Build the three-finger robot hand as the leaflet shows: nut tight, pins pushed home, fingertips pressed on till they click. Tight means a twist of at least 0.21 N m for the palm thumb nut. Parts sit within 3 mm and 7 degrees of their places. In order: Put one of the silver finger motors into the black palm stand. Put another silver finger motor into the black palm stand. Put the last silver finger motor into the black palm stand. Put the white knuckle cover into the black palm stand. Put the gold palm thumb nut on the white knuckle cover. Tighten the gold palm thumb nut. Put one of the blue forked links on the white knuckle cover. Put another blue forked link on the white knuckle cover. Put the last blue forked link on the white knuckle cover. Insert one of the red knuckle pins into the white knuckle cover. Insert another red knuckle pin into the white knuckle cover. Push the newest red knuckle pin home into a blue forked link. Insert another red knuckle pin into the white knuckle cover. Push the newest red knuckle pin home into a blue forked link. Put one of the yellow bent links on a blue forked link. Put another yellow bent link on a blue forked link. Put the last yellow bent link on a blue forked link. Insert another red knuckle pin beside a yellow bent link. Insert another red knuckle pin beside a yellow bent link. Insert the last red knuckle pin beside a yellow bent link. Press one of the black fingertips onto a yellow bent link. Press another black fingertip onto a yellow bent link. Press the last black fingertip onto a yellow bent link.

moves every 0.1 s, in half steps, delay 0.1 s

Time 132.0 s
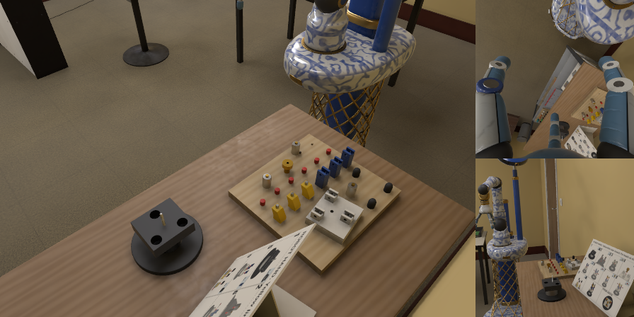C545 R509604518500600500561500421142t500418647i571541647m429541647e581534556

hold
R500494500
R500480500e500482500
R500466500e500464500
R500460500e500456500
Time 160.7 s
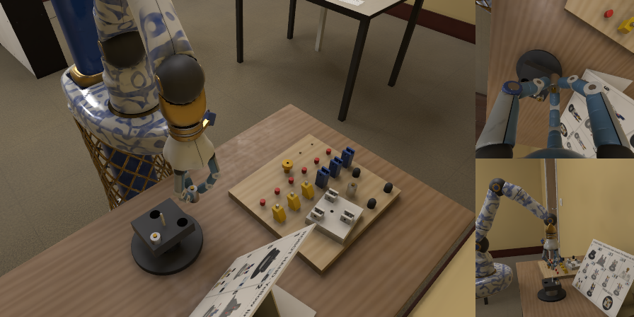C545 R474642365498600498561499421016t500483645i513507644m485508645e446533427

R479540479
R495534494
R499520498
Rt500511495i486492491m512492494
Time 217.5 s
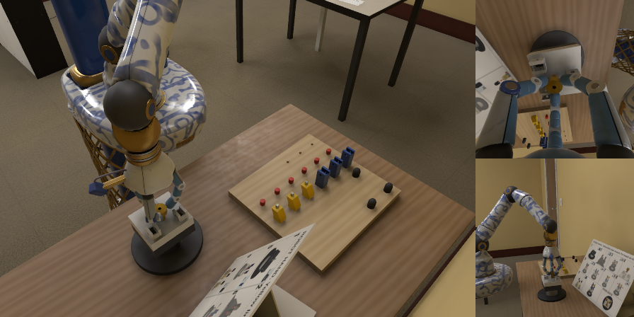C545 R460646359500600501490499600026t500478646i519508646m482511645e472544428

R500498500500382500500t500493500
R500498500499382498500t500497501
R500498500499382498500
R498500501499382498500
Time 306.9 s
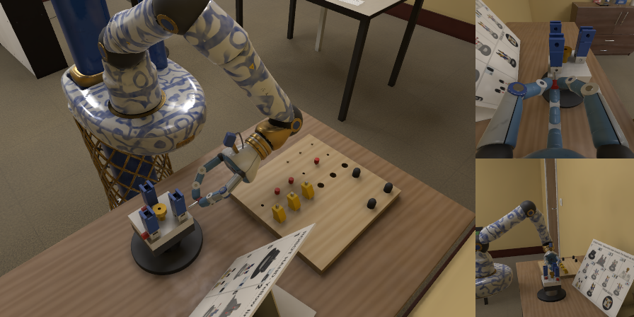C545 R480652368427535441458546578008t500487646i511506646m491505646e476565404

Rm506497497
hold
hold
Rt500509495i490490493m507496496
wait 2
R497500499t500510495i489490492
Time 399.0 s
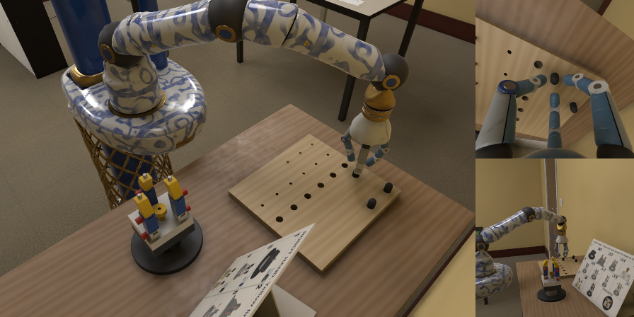C545 R573664405500600500561500421031t500477646i520512646m479512646e497578421

R499522498
R500528500
R500524500
R500516500
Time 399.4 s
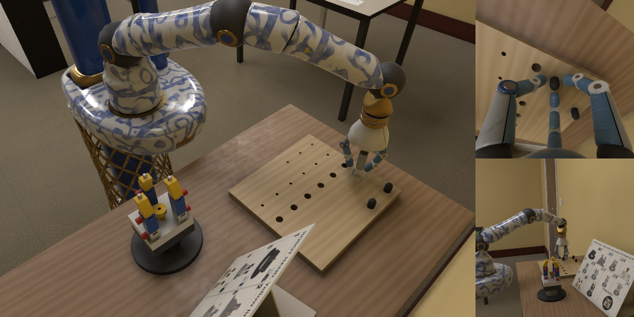C545 R573669405500600500561500421031t500477646i520512646m479512646e498580420

hold
R500502500
Rt500502500i498499500m502499500
Rt500507500i493496500m507496500
Rt500509500i492495500m508496500
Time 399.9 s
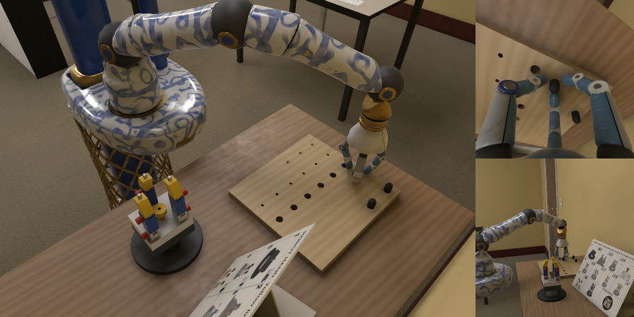C545 R573670405500600500561500421031t500477646i520512646m480512646e498581420

Rt500505498i493496497m507496497
Rt500501500i499499500m501499500
Rt500501500i499499499m502499499
Rt500509497i489494495m511494495
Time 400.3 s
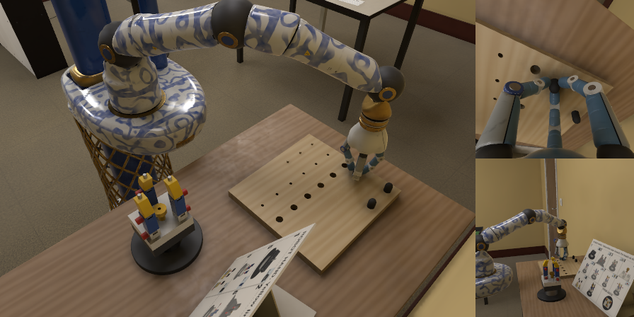C545 R573670405500600500561500421016t500483645i513508645m486508646e498581420

Rt500517492i479488487m521488487
Rt500520489i475486483m525486483
R500494500
R500486500
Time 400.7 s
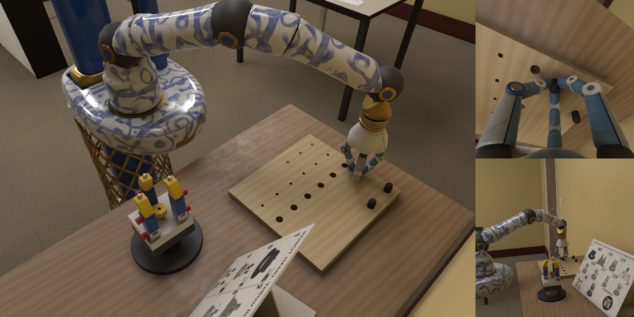C545 R573670405500600500561500421012t500486646i512507645m488507645e498581420

R500478500
R498472501
R498474501
R500482500
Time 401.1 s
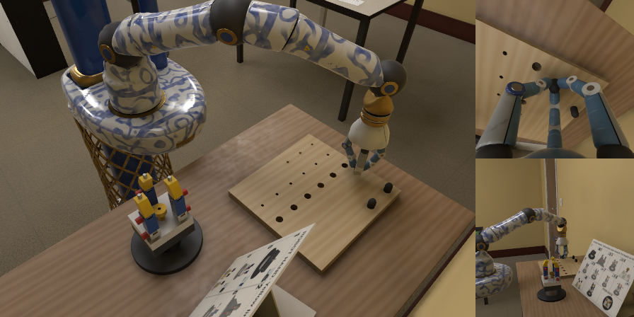C545 R573666405500600500561500421012t500486645i512507645m488507645e497579420

hold
R500498500
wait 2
R500494500
R500484500
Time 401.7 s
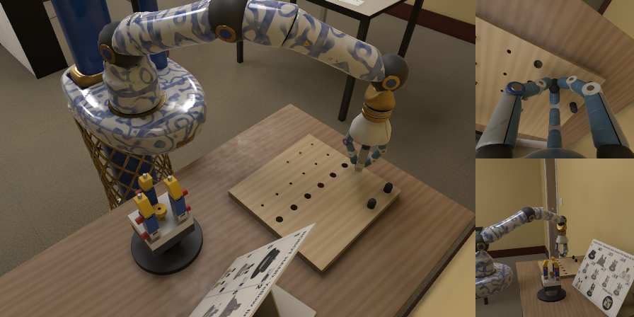C545 R573664405500600500561500421012t500486645i512507645m488507645e497578421

R496464500
R489444496
R471422487
R452408479
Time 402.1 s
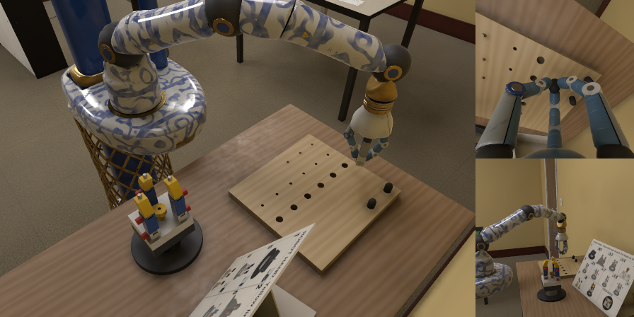C545 R572657404500600500561500421012t500486645i512507645m488507645e495574421

R429406470e434422484
R414414462
R403426457
R395436456
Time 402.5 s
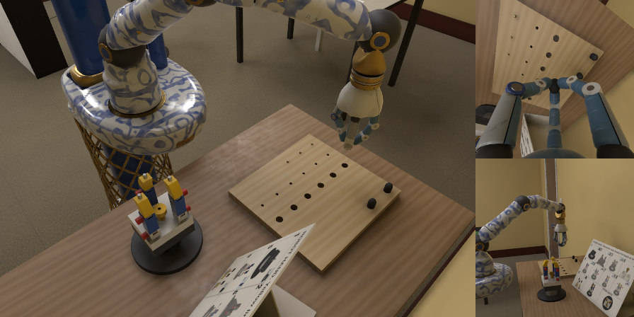C545 R559638398501600499561499421012t500486645i512507645m488507645e481557418

R392446453500502504500
R386452452
R386458452
R383462449
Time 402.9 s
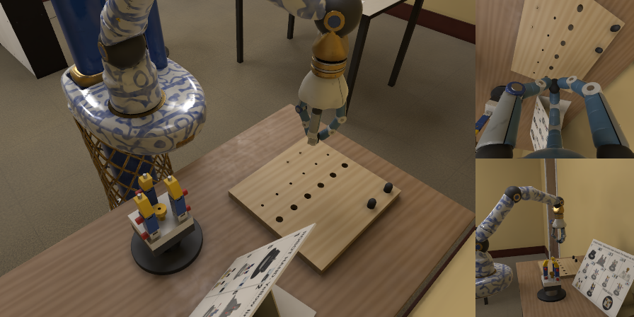C545 R536625388500600499561499421012t500486645i512507645m488507645e463543419

R383468449
R381472450
R380476448500500504500
R383478449
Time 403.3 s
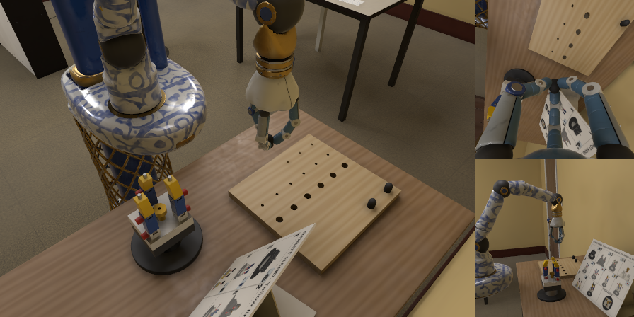C545 R511618377500600499561499420012t500486645i512507645m488507645e447535424

R383482449
R380486448
R378490449499500503500
R381494450e465496502
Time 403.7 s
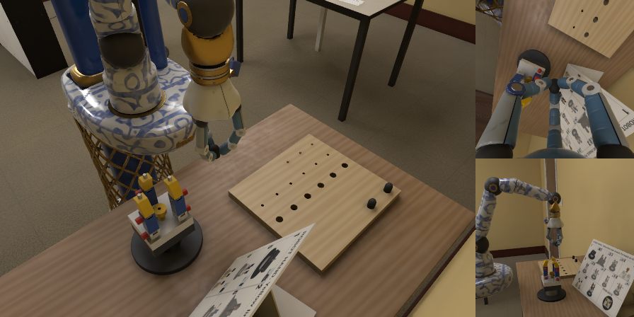C545 R486614366499600498561500421012t500486645i512507645m488507645e438531429

R386500450
R395508454
R423520467499500503500
R453530481
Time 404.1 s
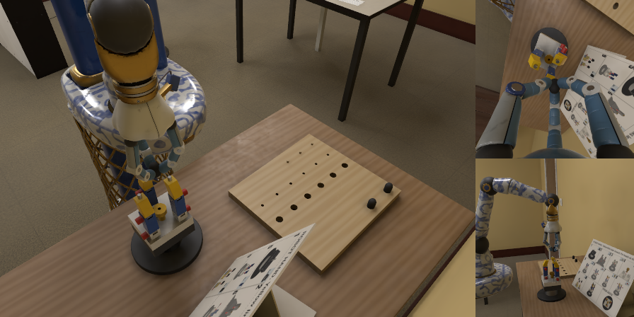C545 R461614355498600498561500421012t500486645i512507645m488507645e431531428

R479526490
R494518496
R500508500
hold
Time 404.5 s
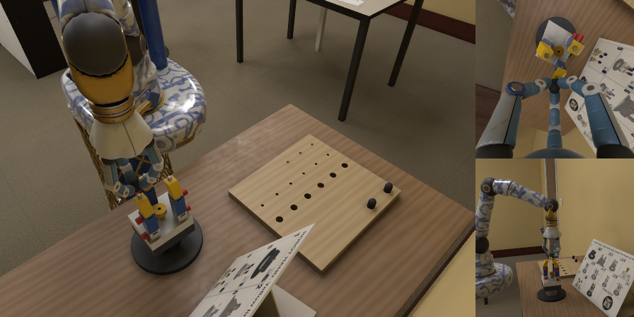C545 R455620352497600498561500421012t500486645i512507645m488507645e430531426

hold
R500500500
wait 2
Ri477487484m523486483
hold
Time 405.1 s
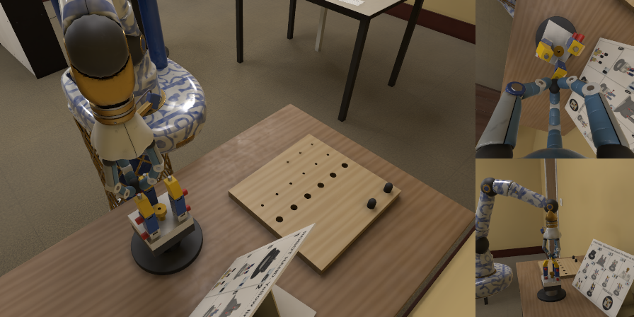C545 R455620352497600498561500421012t500486645i512507645m488507645e430531426

R500500500
R502504499
R504508498502500499500
R504508498
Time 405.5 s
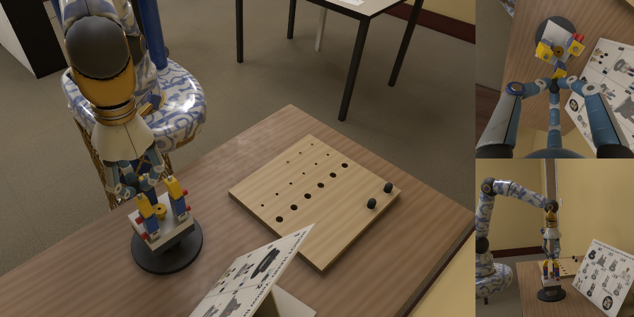C545 R455621352497600498561500421012t500486645i511507645m488507645e430532426

R504508498
R502510499
R502510499
R500510500
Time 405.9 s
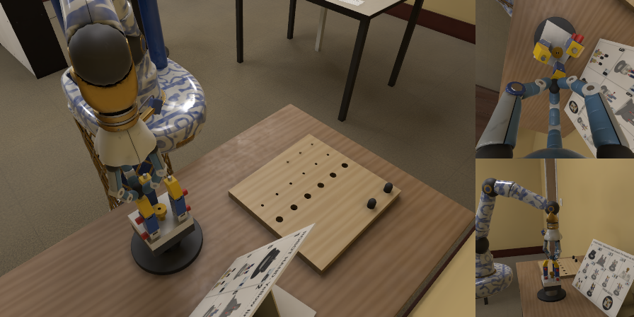C545 R455623352497600498561500421012t500486645i511507645m488507645e430532424

R500510500
R500512500
R500516500
R501516502
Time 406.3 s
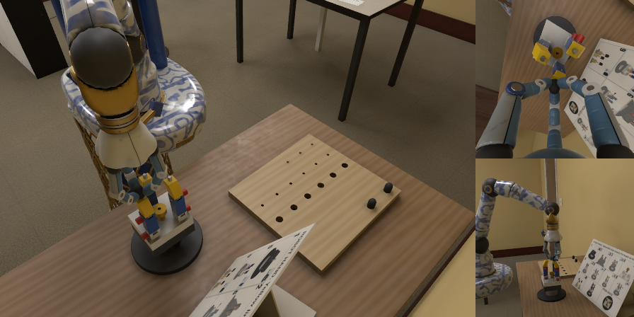C545 R455624352497600498561500421011t500486645i511507645m488507645e430532424

R500516500
hold
hold
hold
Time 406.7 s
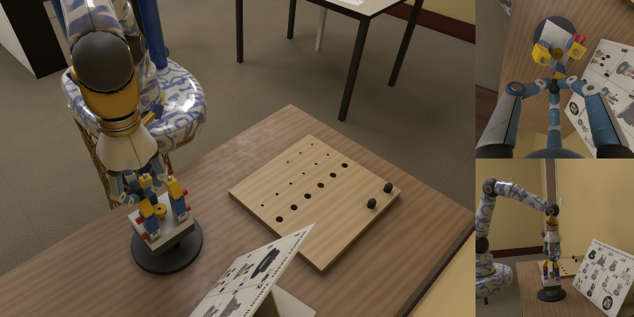C545 R455625352497600498561500421011t500486645i511507645m488507645e430532423

R502506499t500514492i483490489m518489489
R502502499t500505498i494496497m506496497
R502500499t500499500i501500500m499500500
R500498500t500499500i501501500m499501500
R500496500t500499500i501501500m499501500
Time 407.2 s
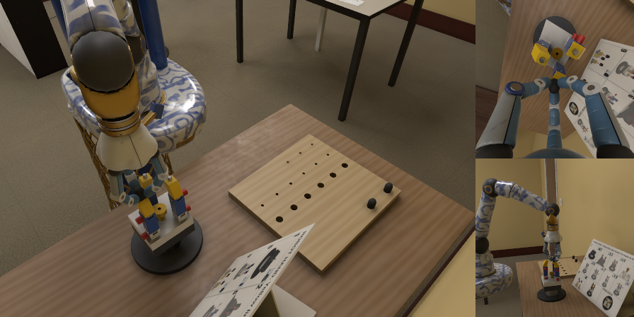C545 R456625352497600498561500421015t500484646i513507645m486507646e430533423

R500496500t500498500i501501500m499501500
R500496500t500494500i505503500m495503500
Rt500493500i507504500m494504500
Ri506504501
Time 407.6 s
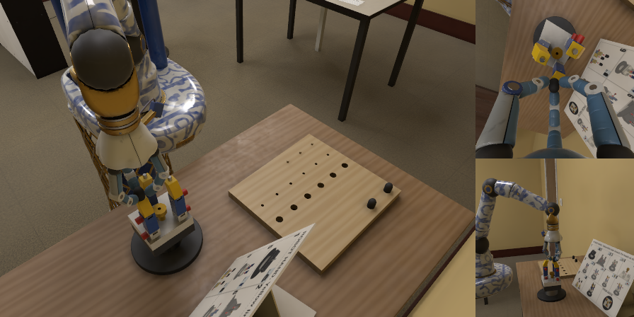C545 R456624351498600498561500421022t500480646i516509645m483509646e430532424

Rm497502501
Ri502501501
R500494500t500499501
R501486502
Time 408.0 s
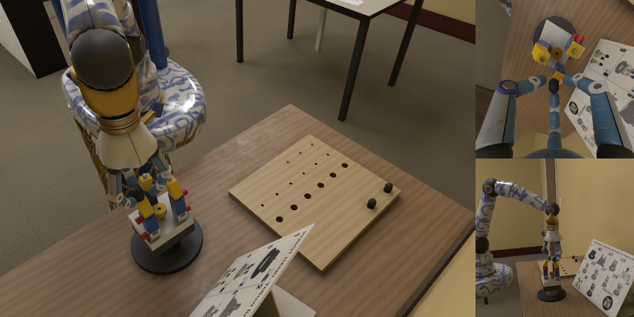C545 R456624352497600498561500421032t500476646i520512646m479512647e430532424

R505470502t500503499i496497498m505498498
R517458503499504498500t500501500i499500500m501500500
R553462512499510498500
R591476522499516498500i502501501
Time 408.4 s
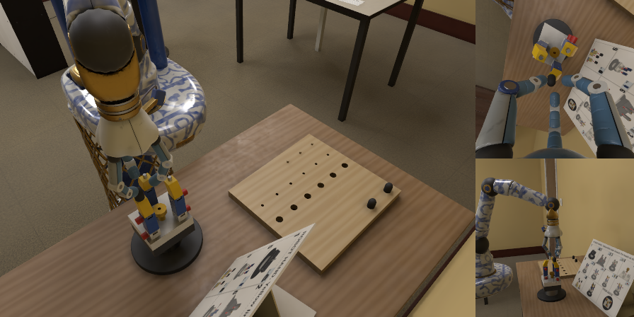C545 R459617352498600498559499419028t500477646i519511646m481511646e431532426

R615492525498520496500
R621500527498522496500
R621506527500524496500
R623510528499524494500
